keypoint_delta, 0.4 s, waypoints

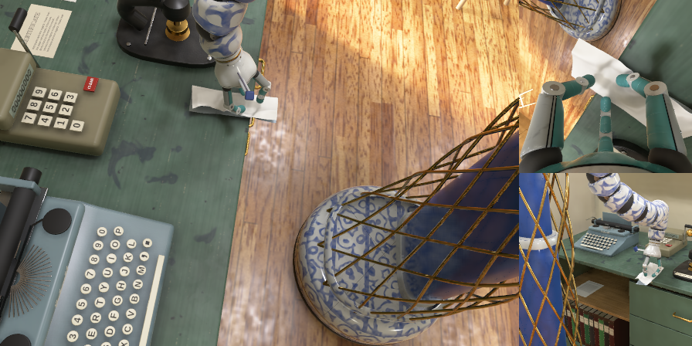R 80 856 586, 35 93 -4, -93 35 11, 37, tips 0 -26 147, 23 13 147, -23 14 147. Camera 1664, 11 90 42, 99 -12 0

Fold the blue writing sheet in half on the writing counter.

R519490486466519504470502504t500500500i499500500m500500500
